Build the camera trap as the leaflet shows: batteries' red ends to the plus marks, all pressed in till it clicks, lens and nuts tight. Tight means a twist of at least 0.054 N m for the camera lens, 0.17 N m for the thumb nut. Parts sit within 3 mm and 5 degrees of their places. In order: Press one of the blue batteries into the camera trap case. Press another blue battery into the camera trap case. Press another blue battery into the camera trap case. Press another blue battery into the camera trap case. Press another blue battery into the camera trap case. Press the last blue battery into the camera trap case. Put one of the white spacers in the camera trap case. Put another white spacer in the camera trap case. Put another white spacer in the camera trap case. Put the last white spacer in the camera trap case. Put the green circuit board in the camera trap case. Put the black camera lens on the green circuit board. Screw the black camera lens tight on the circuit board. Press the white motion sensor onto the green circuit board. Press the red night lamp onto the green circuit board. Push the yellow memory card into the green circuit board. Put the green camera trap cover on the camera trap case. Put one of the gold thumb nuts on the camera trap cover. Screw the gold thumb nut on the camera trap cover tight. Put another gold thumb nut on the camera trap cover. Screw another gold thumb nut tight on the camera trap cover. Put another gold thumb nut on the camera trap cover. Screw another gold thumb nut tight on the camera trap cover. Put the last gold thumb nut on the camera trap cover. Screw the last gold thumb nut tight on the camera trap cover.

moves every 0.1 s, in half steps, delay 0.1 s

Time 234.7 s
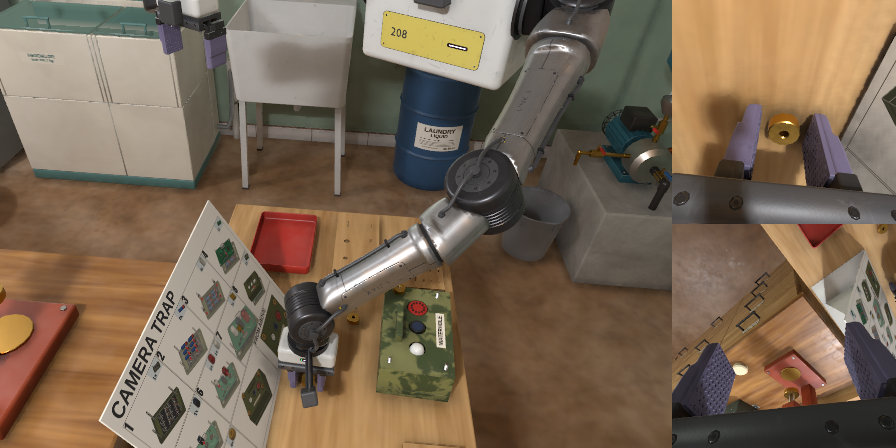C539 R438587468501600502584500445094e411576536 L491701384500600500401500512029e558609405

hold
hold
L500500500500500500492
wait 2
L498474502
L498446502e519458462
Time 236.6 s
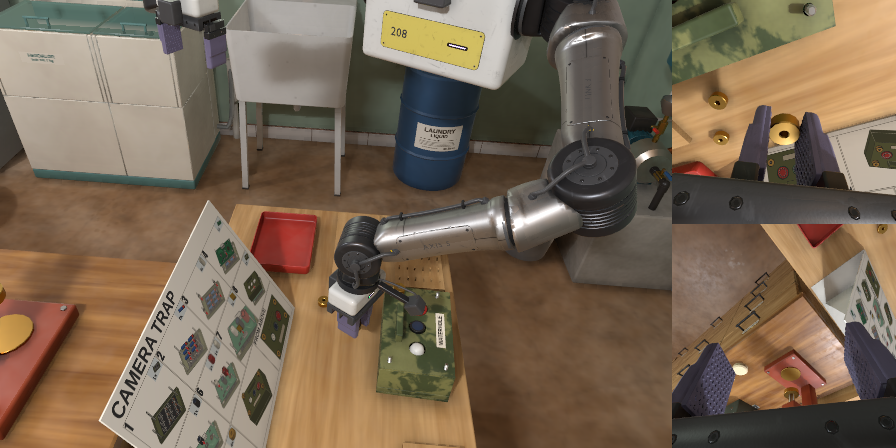C539 R438587468501600502584500445094e411576536 L515676395500600500456500410024e591593386

L561496542502400500500
L559498541500402500500
L560496539500400500500
L560496535500400500500e563520512
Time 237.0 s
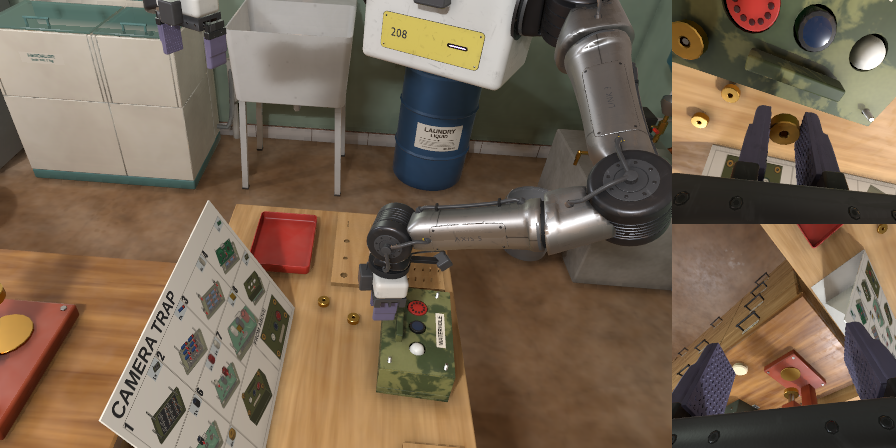C539 R438587468501600502584500445094e411576536 L528676402500600500515500401024e601597387

L562498534502400500500e565518514
L564498534502402500500
L566498538500402498500
L564498540500400498500
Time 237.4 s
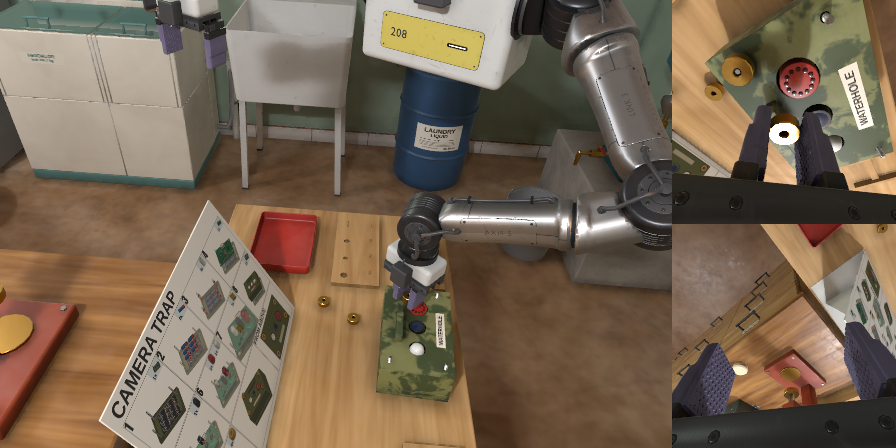C539 R438587468501600502584500445094e411576536 L543675410499600500576501435024e615601389

L560496539500400500500
L556496537500406500500e559514525
L539508527500434500500
L518520514500466500500
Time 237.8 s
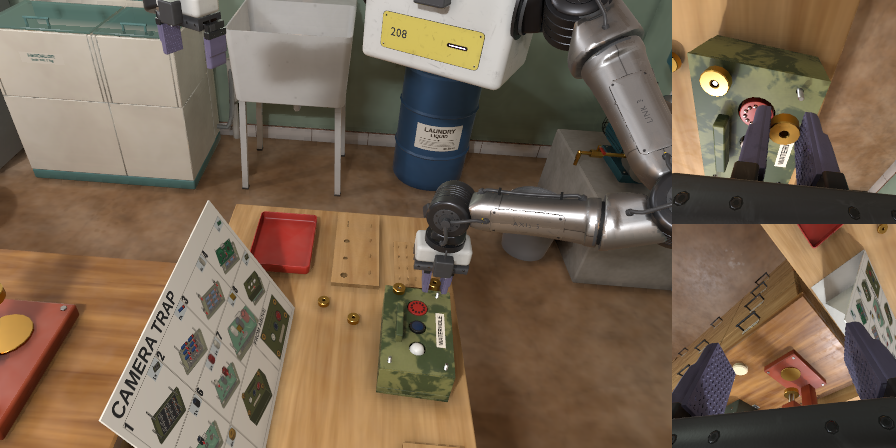C539 R438587468502600502584500445094e411576536 L558674421500600500600500505024e630606396

L503524506500488500500
L500518502500496500500
hold
hold
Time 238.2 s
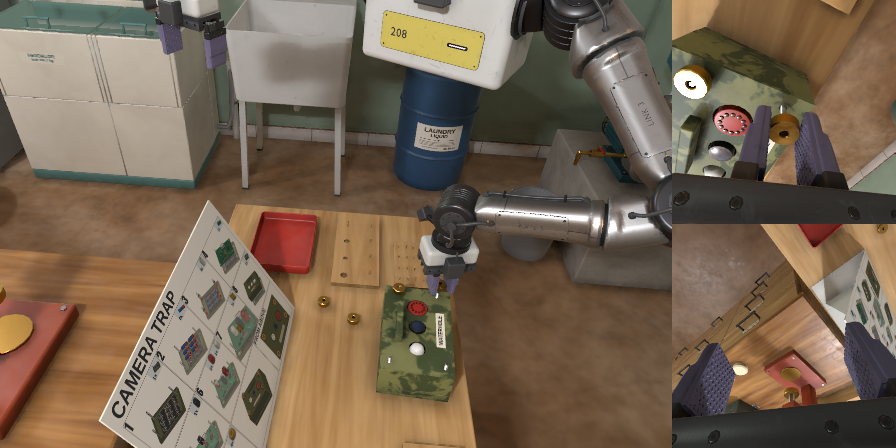C539 R438587468501600502584500445094e411576536 L559678423500600500599500514024e630608397

hold
L498506498
L498512496
L500516496
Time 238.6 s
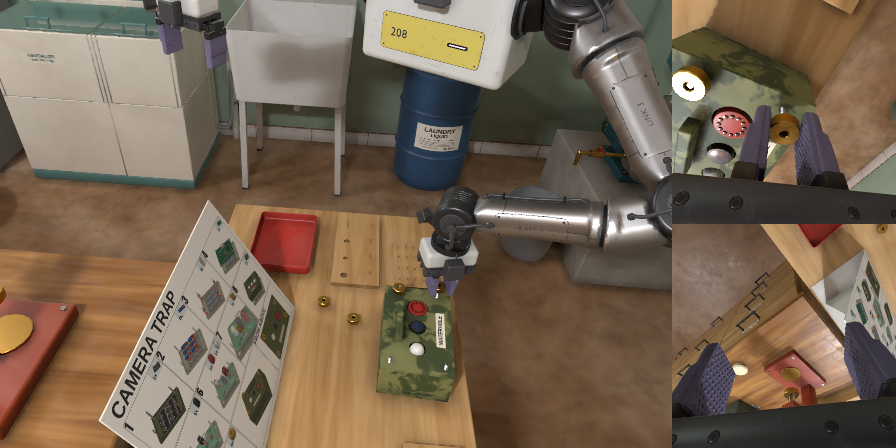C539 R438587468501600502584500445094e411576536 L559680422500600500599500514024e630609397

L500512496
L500508498
hold
L500500500
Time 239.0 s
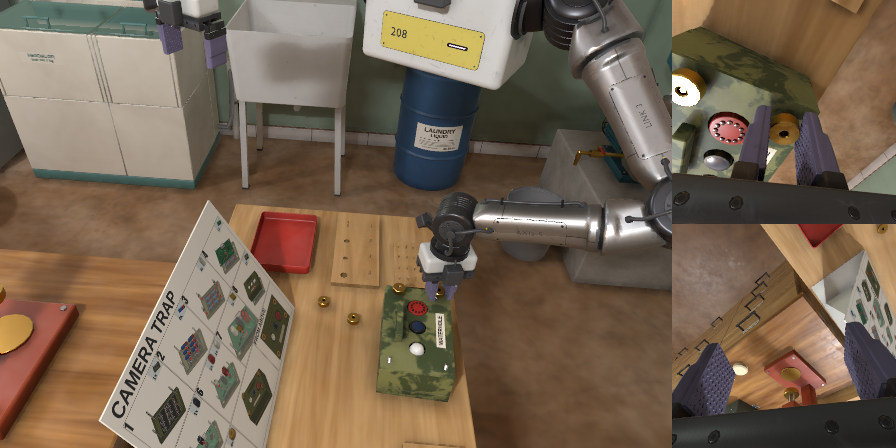C539 R438587468501600502584500445094e411576536 L559681422500600500599500514024e630609398

hold
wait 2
L500506500
L500510500500508500500
L498510500500550500500
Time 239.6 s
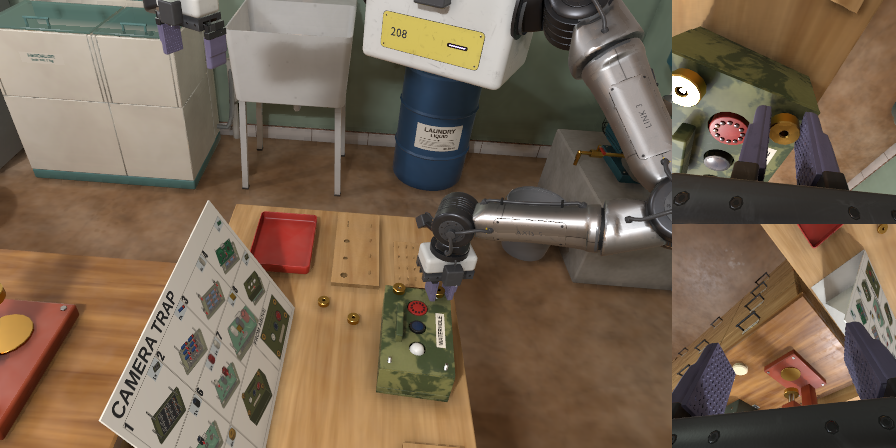C539 R438587468501600502584500445094e411576536 L559682422500600500599500514024e629609398

L498508500500594500500e480478480
L498508500500620500500e475470473
L498508500500626500500e473468473
L498508500500626500500e473470477
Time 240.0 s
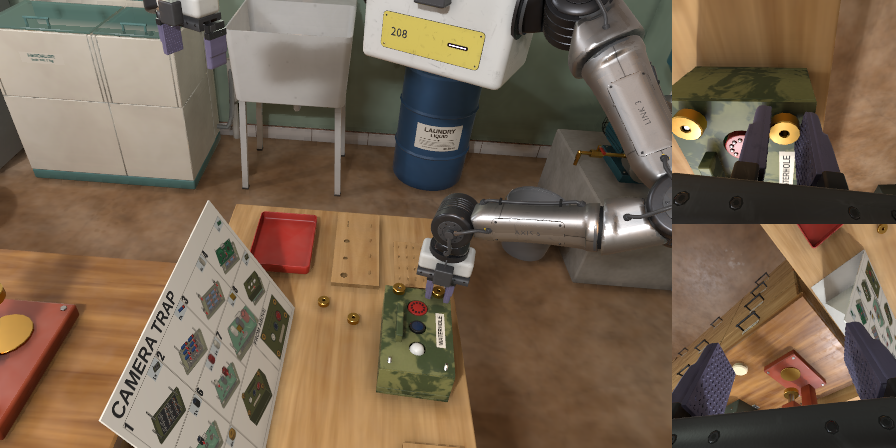C539 R438588468501600502584500445094e411576536 L558682420500600500587501451024e625604393

L498508500500628500500e471470476
L500508500500628500500e468470478
L500508502498628500500e466468478
L500508502498628500500e462468479
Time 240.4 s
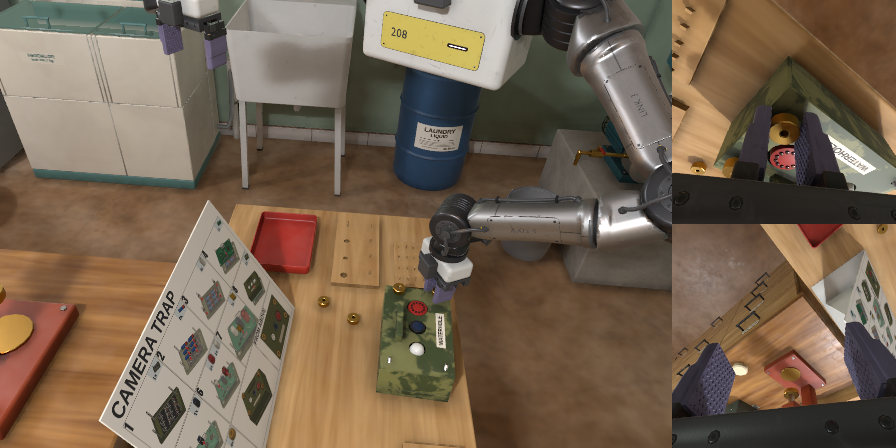C539 R438588468501600502584500445094e411576536 L556682419500600501517501401024e619597388

L500506502500628500500e458464479
L500506502500626500500
L502506502500626500500
L502504500500626500500e448456482
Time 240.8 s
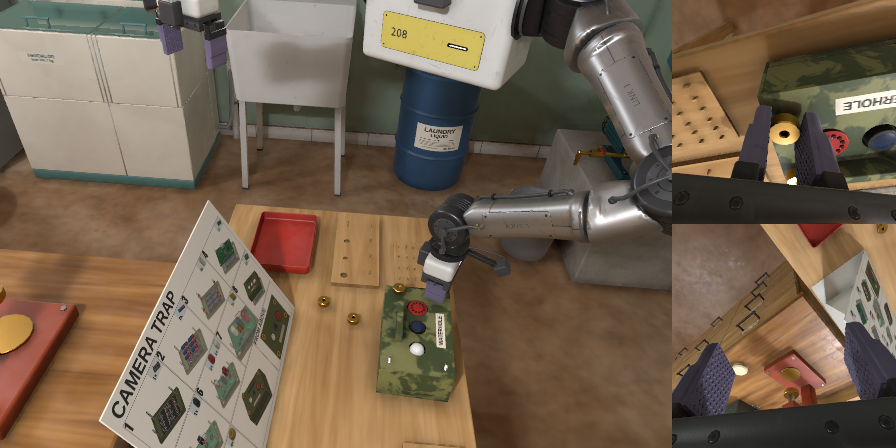C539 R438587468501600502584500445094e411576536 L553682419500600500443500418024e613591385

L502504500500626500500
L502504500500626500500e459468489
L502504500498624500500e482488496
L502504500498620500500e494498499
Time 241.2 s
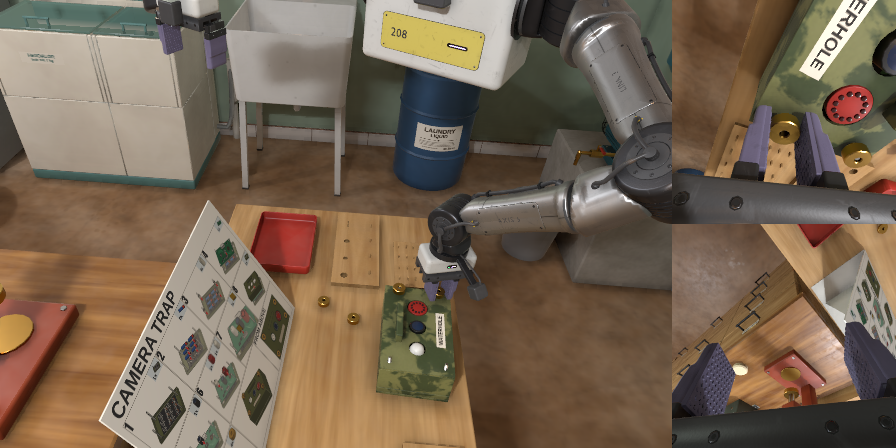C539 R438587468501600502584500445094e411576536 L552682422500600500400500502024e604583382

L502504500500620500500e502502500
L502506500500622500500e490496499
L502506498500622500500e486492498
L502508498500622500500e490496499
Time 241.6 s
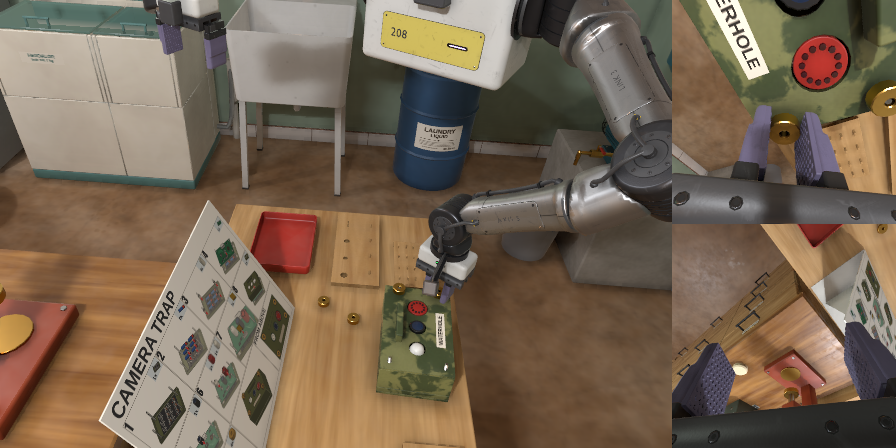C539 R438587468501600502584500445094e411576536 L554682425500600500435500576024e602581382

L500508498500620500500e496500500
L500508498500622500500e474486497
L500506498500624500515e448468496
L500506498500596500508
